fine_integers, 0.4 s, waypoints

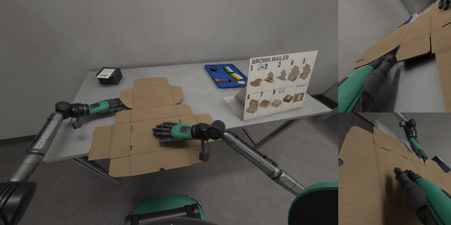R 393 -73 771, 10 20 -97, 43 87 23, 30, tips 56 104 75, 26 143 97, 5 155 100, -17 145 96, -40 123 85. L 604 232 764, 19 -35 -91, -44 80 -40, 29, tips 56 -104 74, 27 -143 97, 4 -154 102, -18 -145 97, -40 -121 88. Base. Head -8 40. Camera 148 -11 1270, 65 -10 -75, -13 -99 2
39275,-7303,77060,6996,29873,3456,3032,5588,10364,7453,2650,14309,9698,524,15483,10021,-1720,14539,9648,-3991,12279,8545,60399,23246,76397,-7373,28840,-6079,2936,5551,-10396,7448,2686,-14303,9738,407,-15360,10195,-1788,-14453,9716,-3951,-12057,8824,0,0,0,-1335,7001

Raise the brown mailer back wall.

39475,-7280,73972,7039,29889,3373,1980,5595,10360,7455,2664,14351,9602,475,15341,10194,-1748,14423,9761,-3927,12327,8503,61985,22947,76305,-5288,28098,-6453,2957,5551,-10432,7459,2685,-14394,9601,413,-15293,10155,-1780,-14441,9788,-3955,-12298,8481,-16,-11,-1,-1333,6996
